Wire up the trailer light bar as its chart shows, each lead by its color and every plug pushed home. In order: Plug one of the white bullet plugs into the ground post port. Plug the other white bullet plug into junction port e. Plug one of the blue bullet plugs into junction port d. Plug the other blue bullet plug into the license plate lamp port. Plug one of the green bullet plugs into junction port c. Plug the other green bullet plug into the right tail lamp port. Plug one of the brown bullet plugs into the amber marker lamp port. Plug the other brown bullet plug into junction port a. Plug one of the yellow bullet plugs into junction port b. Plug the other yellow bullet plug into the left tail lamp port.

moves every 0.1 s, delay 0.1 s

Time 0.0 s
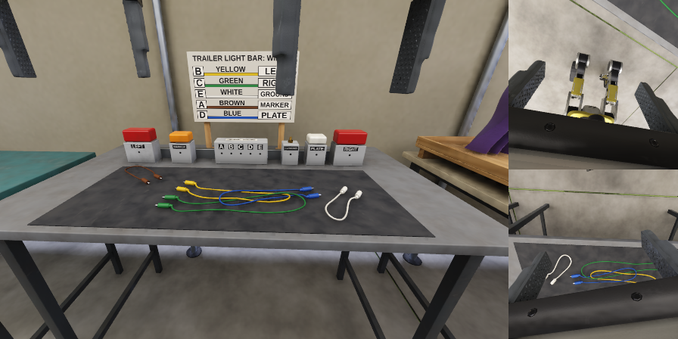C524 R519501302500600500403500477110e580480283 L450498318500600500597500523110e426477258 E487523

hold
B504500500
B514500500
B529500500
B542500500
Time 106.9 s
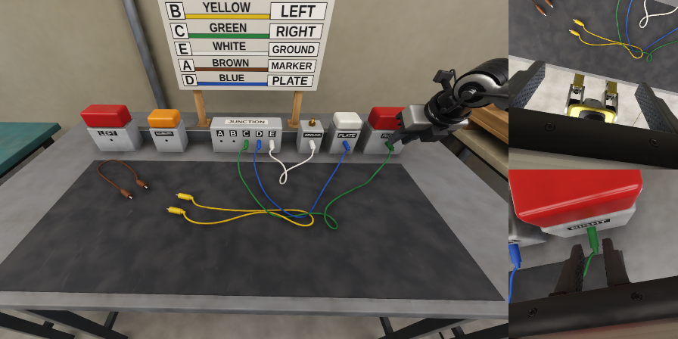C543 R593576363500587550600500499024e619519269 L472491329500600500600500500110e435470277 E500543

R500475478
R501477476500501500510
R501478475
R502478473500500500512
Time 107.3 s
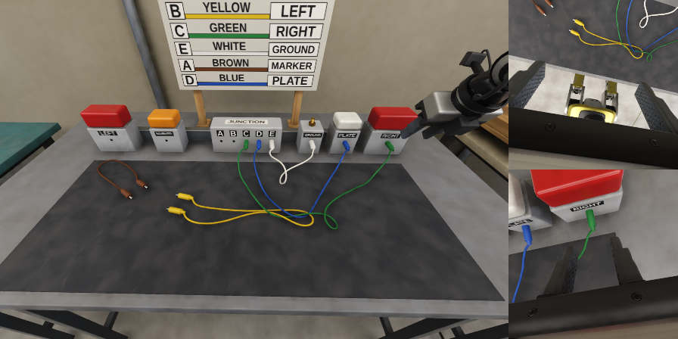C543 R593565353501586551600500498041e623519260 L472491329500600500600500500110e435470277 E500543

R502480471
R502483471499500500509
R502487474
R502490478500501500504
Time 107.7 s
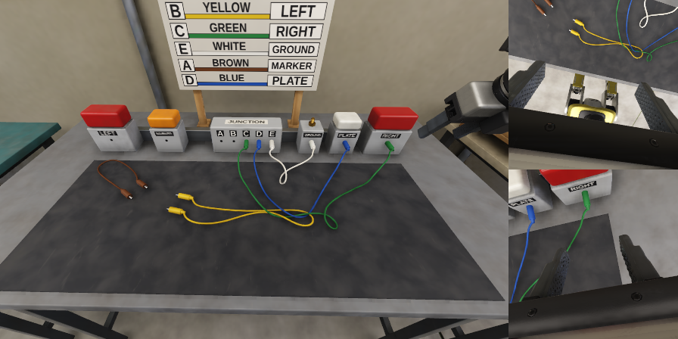C543 R594557341501586550600500498062e626522250 L472491329500600500600500500110e435470277 E500543

R502494484
R501496489
R500498494
hold
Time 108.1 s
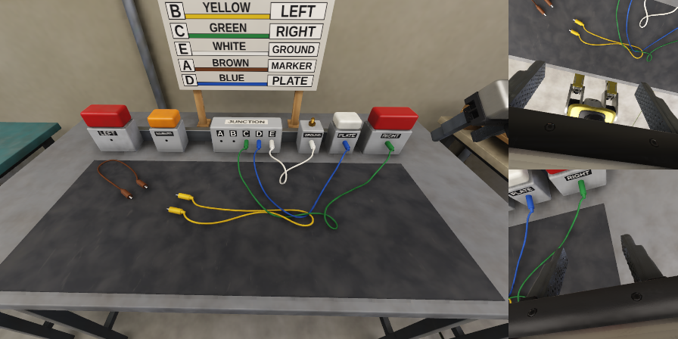C543 R594555335501586551600500498066e627524246 L472491329500600500600500500110e435470277 E500543

hold
hold
L498504500499499500500
L496509500499498500495
L493514501498496500500
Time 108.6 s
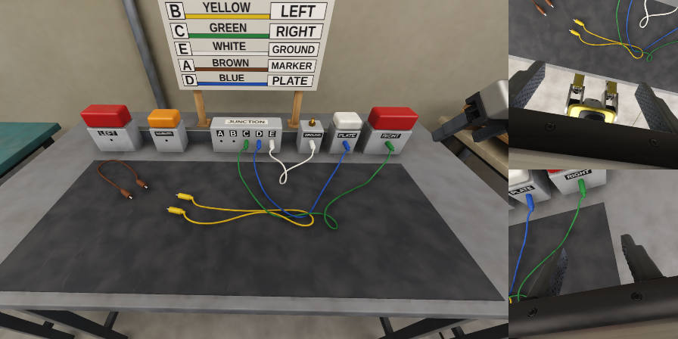C543 R594555335501586550600500498066e627524246 L471492329500600499600500501110e433470277 E500543

L491518501497494500489
L489523503496493499500
L487527504496493499495
L486529504496492499500
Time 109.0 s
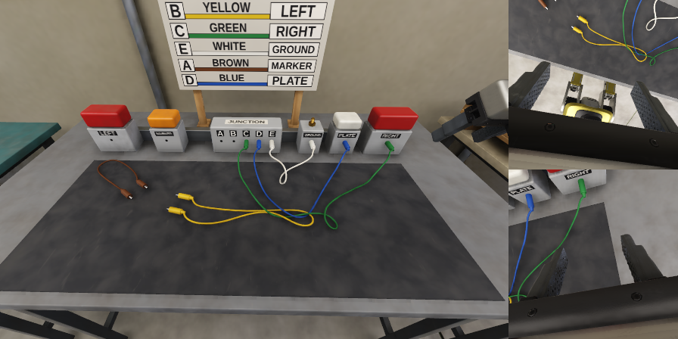C543 R594555335501586550600500498066e627524246 L467501330501600495599500510094e426473279 E500543

L486530504495492499494e485507503
L487529503495492499500
L488528503496492499495
L486528503496492499500
